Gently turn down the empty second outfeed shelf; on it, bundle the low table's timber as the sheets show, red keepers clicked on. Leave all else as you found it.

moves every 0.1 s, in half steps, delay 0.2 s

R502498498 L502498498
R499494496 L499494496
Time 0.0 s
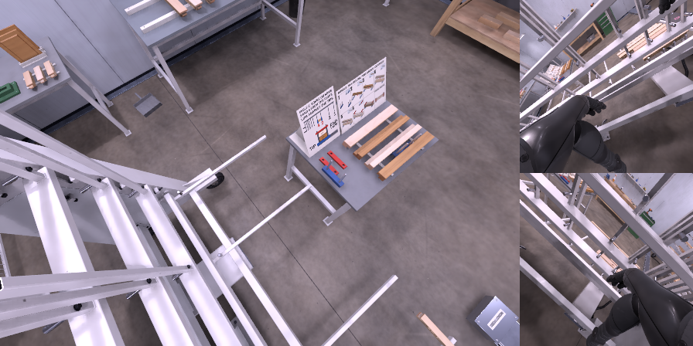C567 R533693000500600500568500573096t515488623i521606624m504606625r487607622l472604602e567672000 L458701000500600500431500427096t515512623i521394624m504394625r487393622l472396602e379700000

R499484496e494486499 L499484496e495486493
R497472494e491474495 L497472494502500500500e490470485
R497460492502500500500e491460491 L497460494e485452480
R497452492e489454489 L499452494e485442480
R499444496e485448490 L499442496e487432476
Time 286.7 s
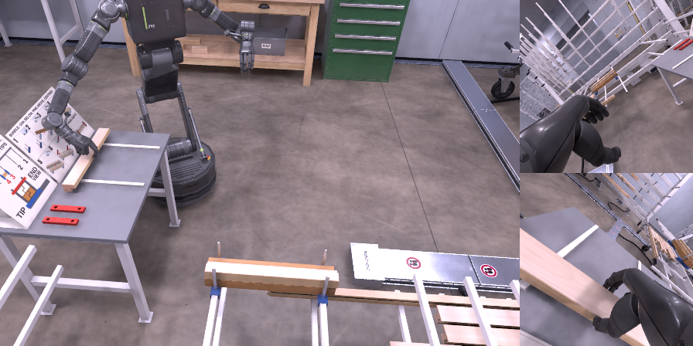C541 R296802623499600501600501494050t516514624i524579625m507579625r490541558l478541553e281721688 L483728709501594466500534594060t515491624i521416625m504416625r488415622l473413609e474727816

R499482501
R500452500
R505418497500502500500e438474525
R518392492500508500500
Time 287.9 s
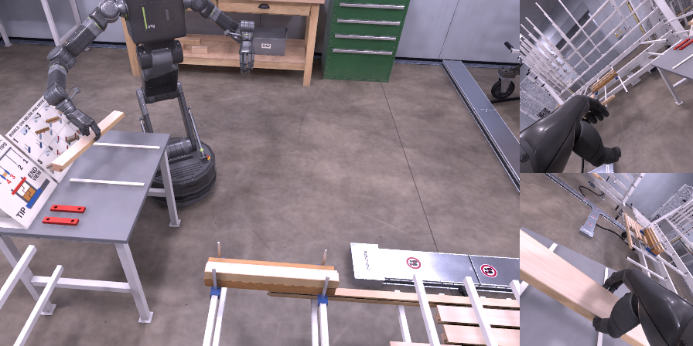C541 R317764611499600501591501459050t515514624i524579625m507579625r490542556l478542551e269711689 L483728709501594466500534594060t515491624i521416625m504416625r488415622l473413609e474727816

R592452469499556499500
R582460477500556500500
R577466486500554500500
R573472493499554499500
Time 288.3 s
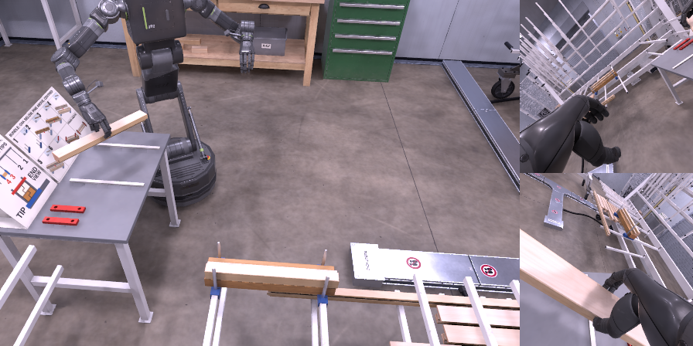C541 R335754603499600500570501429050t515514624i524579625m507579625r490542556l478542551e277711684 L483728709501594466500534594060t515491624i521416625m504416625r488415622l473413609e474727816

R569474500499554499500
R566478507499554499500
R560480516500554500500
R555484525500554500500
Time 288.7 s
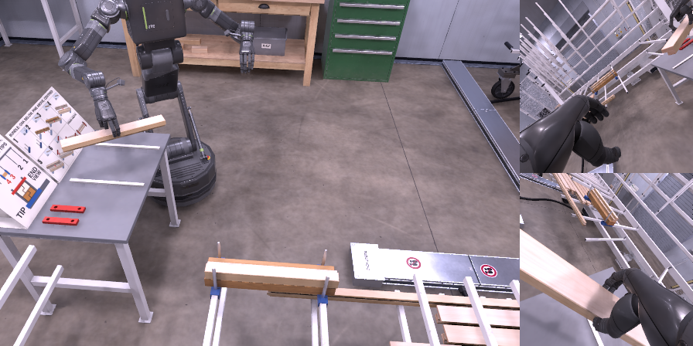C541 R348750602500600500544500410050t515514624i524579625m507579625r490542556l478542551e285713681 L483728709501594466500534594060t515491624i521416625m504416625r488415622l473413609e474727816

R547488531500554500500
R534494531500544500500
R526494525500534500500
R512494516500518500500
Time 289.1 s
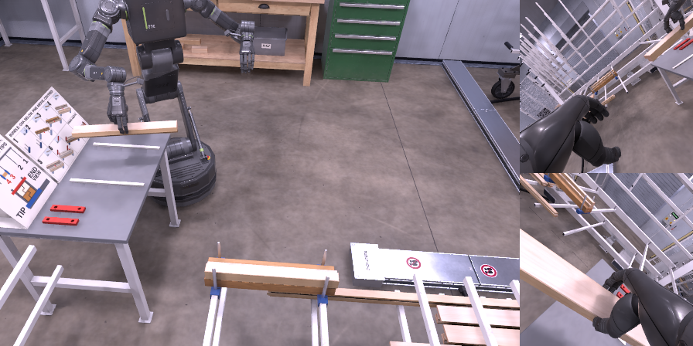C541 R359747605500600500510500400050t515514624i524579625m507579625r490542556l478542551e296717678 L483728709501594466500534594060t515491624i521416625m504416625r488415622l473413609e474727816

R505496510500508500500
hold
hold
hold
